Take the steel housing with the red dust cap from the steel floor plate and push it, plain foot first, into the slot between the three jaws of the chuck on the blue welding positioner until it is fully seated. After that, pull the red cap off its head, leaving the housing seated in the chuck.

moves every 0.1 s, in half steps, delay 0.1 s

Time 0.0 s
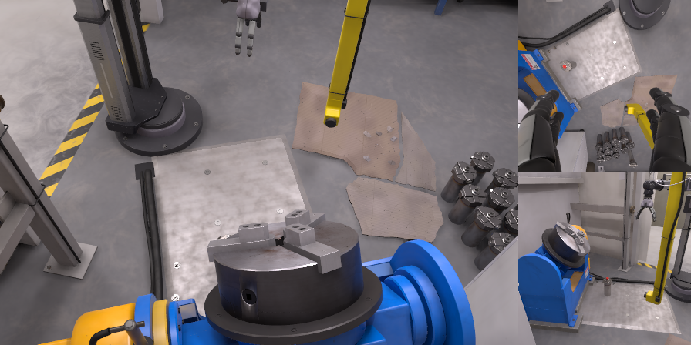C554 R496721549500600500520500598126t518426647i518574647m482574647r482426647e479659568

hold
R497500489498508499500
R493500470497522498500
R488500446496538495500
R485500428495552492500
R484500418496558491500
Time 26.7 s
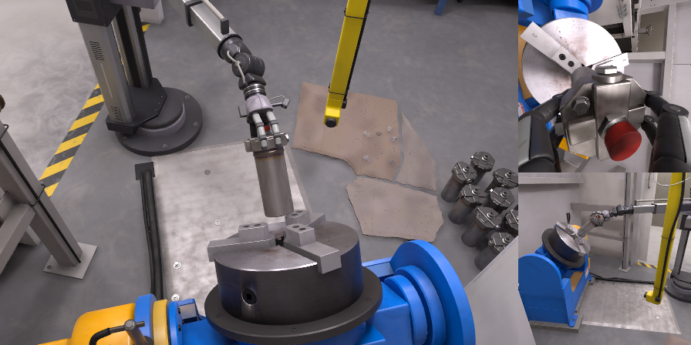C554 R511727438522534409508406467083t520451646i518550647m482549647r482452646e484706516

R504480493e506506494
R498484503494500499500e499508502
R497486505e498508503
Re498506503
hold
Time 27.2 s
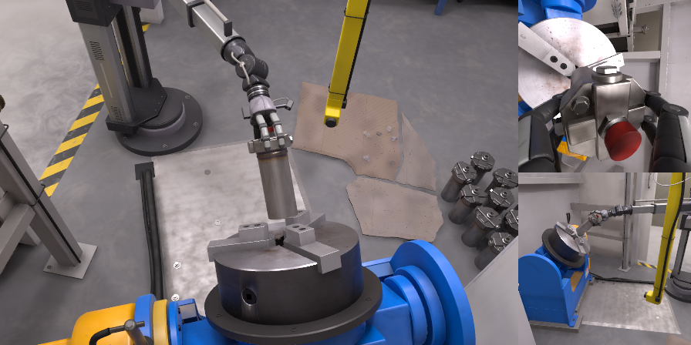C554 R512726437522533408508405468083t520451646i518550647m482549648r482452646e485706515

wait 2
R499490495498502499500
R500494488500502500500
R502494485500500500500
R501494487500500500500
R501492491
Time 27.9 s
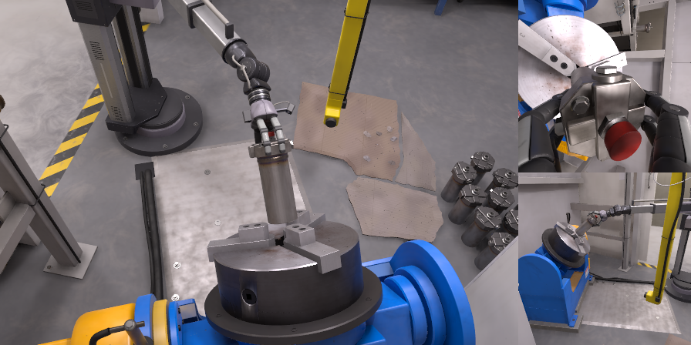C554 R512728433521536409508407465083t520450646i518550647m482549648r482452646e486705511

R499492497
R497492505
R494494506496500500500
R493496508498500499500
R493494508
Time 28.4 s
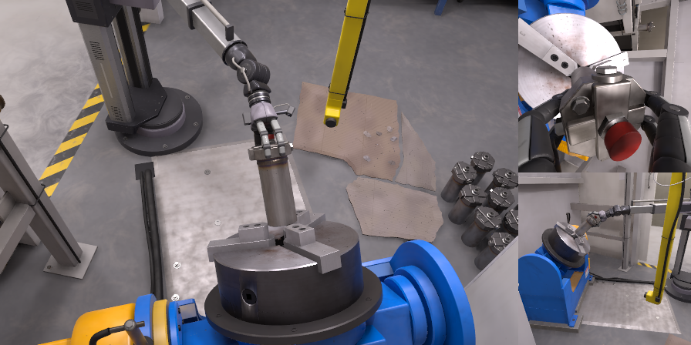C554 R512729433521537409508407464083t520451646i518550647m482549647r482452646e486706510

R494494506500500500500
R495496504
R496496502
R498498499
R500498496
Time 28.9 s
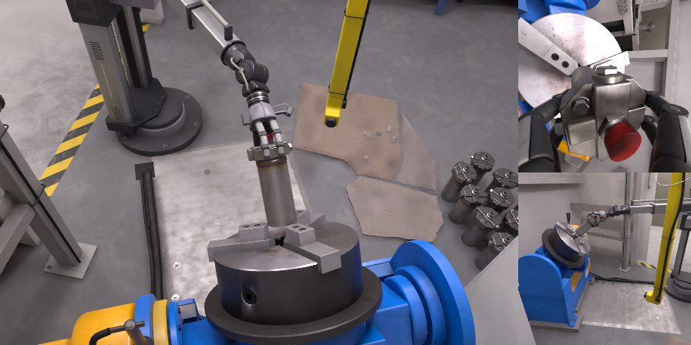C554 R511729433521537409508407464083t520451646i518550647m482549647r482452646e485706510

R501498494502500501500
R501498494
R502498492
hold
hold
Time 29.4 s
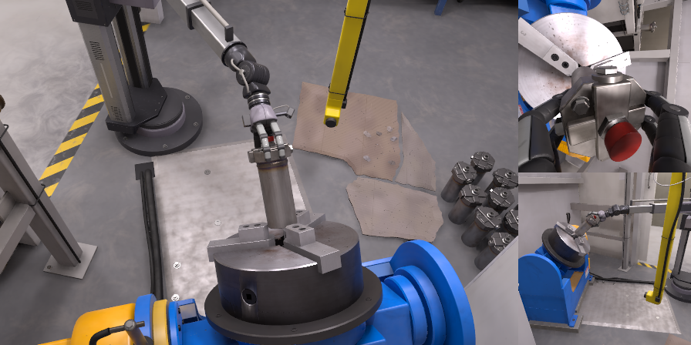C554 R512730431521538410509408463083t520451646i518550647m482549647r482452646e486706508

hold
hold
R504494493497502501500
R508492486495502501500
R510496483497502501500
R508500479500502500500
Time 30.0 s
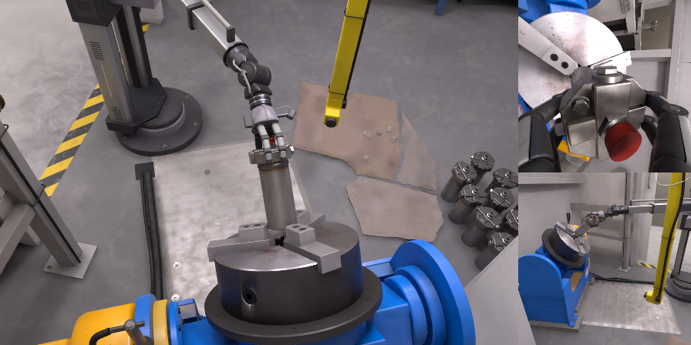C554 R513730430520539410509408462083t520451646i518550647m482549647r482452646e488706506

R506500475502500501500
R505502477502500501500
R503498483500500500500
R502498489500500500500
R502498489
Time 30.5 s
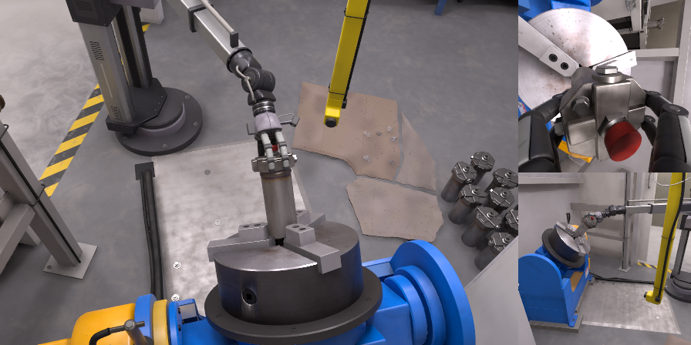C554 R514732426519543412510410458083t520451646i518550647m482549647r482452646e490706501

R501498491
hold
hold
R501500491
R501506491
R501508491
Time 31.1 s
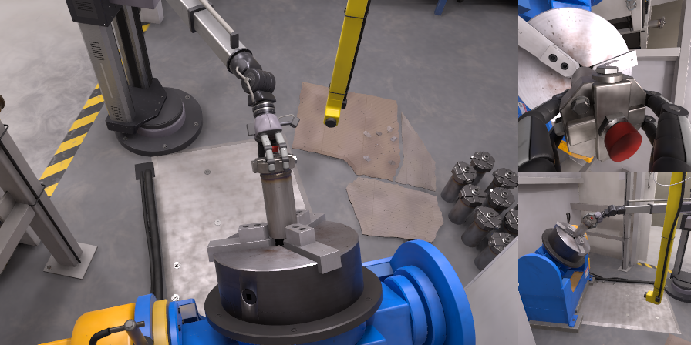C554 R514733425519543412510410458083t520451646i518550647m482549647r482452646e490707501

Rt499538493i500448487m500448487
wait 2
R500504488t499520499i500472498m500472498r500530497
R501500491t499500500i500500501m500500501r500501500
R501498491498500499500t500499500i500501500m500501500r500499500
Rt500499500i500501500m500501500r500499500
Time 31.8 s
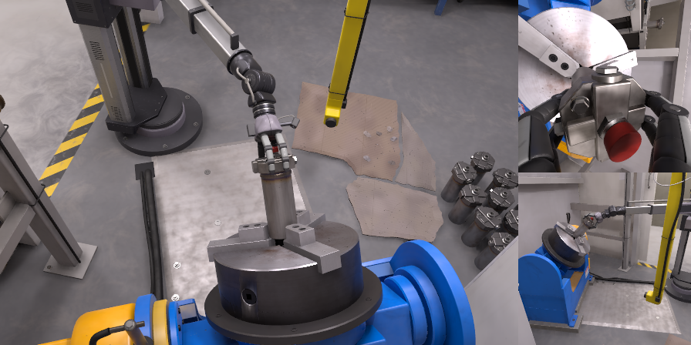C554 R514733425519542411510409460088t520448646i518551648m482551648r482449646e490708501

Rt500500501i500502500m500502500r500500501
R499498497t500500501i500503500m500503500r500500501
Rt499493500i500509500m500510500r500494501
R498496503498500499500t499487499i500515499m500515499r500487500
R498494508497500501500t498481499i500518499m500519499r500480499
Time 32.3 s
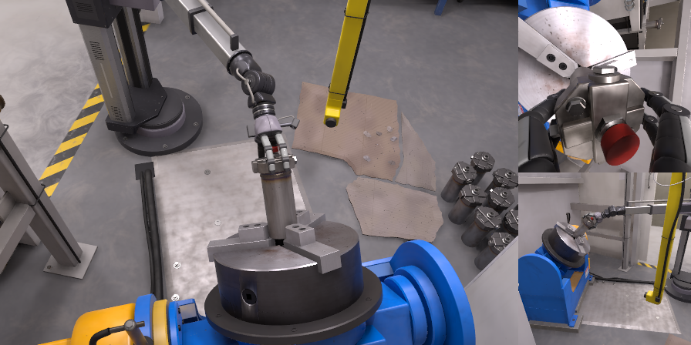C554 R514733425519541411510409460106t519438646i518560648m482560648r482440647e490708501

R496492514496500500500t499484499i500514499r500483499
R494490522494500499500t499493500r500492500
R493486531492500498500t500500501r500500501
R492480540489500498500
R490476548488500497500t500502501
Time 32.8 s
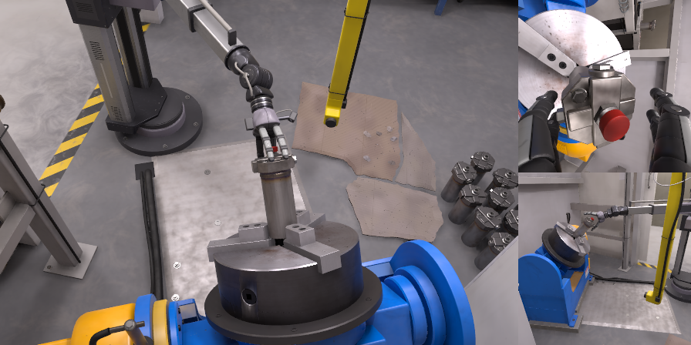C554 R513729431520535408509406466126t518425646i518574647m482574647r482425647e488708509

R487474548488500497500
R487474548488500497500
R491478539490500497500
R495484527492500498500
R498492515
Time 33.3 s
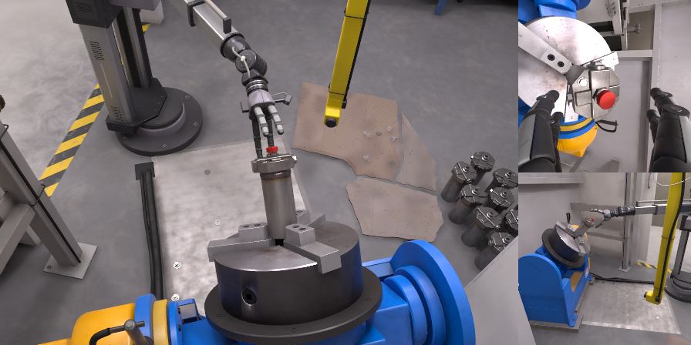C554 R510723443520525405506403475126t518426647i518574647m482574647r482426647e484708522

hold
hold
hold
R500498500496496514500t500506500i500494500m500495500r500506500
R498498499492488528500t500511500i500489500m500489500r500512500
R498498499488482542500t500511500i500489500m500489500r500511500
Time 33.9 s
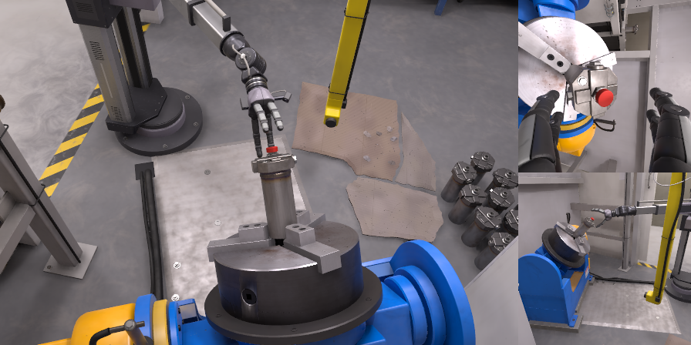C554 R510723443522524405517404479119t518432647i518568647m482568647r482433647e483708522

R498498499485478552500t500509499i500489499m500490499r500510499
R501496498483476555500t500506499i500489499m500490499r500510499
R498498499482478557500t500505500i500489500m500489500r500511500
R498498499482478557500t500506500i500487500m500488500r500512500
R499498497480476556500t500507500i500487500m500488500r500512500
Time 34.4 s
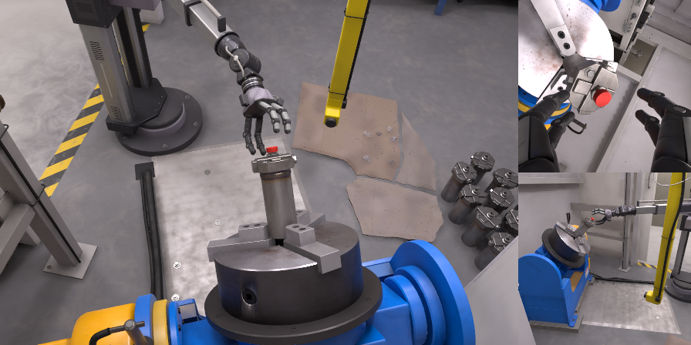C554 R510722443528523407560420498093t518443647i518552646m482552647r482448647e479708521

R500496496479476558500t500508500i500488500m500488500r500512500
R502498497477478556500t500508500i500488500m500488500r500512500
R501498498477478556500t500509500i500488500m500488500r500512500
R500498496476476555500t500509500i500495500m500490500r500510500
R500498496476476555500t500509500i500495500m500495500r500505500
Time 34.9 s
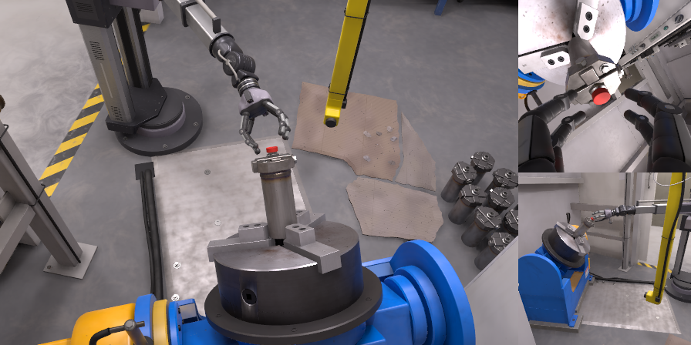C554 R511721442537522410590467529059t518458646i518533646m482533647r482467647e475708519

R501498494473478556500t500511500i500496500m500496500r500504500
R503496495474478554500t500503500i500494499m500494499r500506499
R504498493472478553500t500514497i500477494m500477493r500523493
R503498490475480548500t500504500i500500501m500501500r500499500
R505498489478484540500t500508499i500493499m500494499r500506499
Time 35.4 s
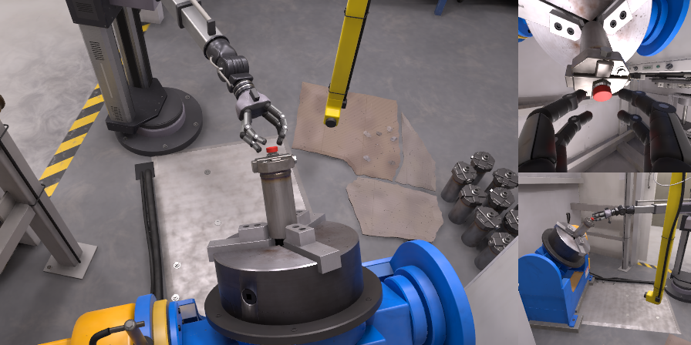C554 R511720441544521413587516547032t518472645i518519644m482518644r482482644e472708516

R507498485485490524500t500498501i500511502m500511503r500489503
R507500485i500507501
R503500490499500502500i500508501
Ri500504501
Ri500501500
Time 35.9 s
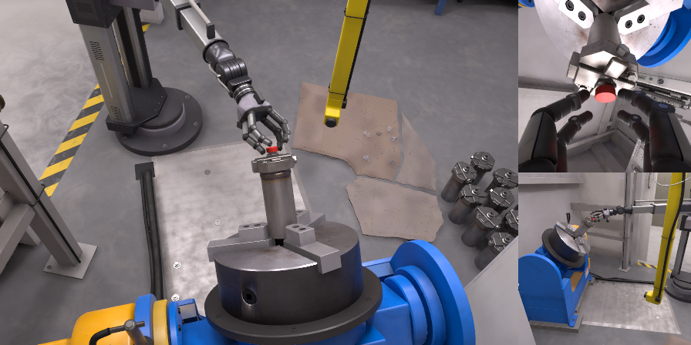C554 R513720438546520413580533550042t518471646i518529646m482528646r482472646e473708513

Rr500499500
Rt500502500i500497500m500497500r500503500
Rt500504500i500495500m500495500r500505500
hold
Rt500504500i500495500m500495500r500505500
Rt500504500i500495500m500495500r500505500
Ri500495500m500495500r500505500
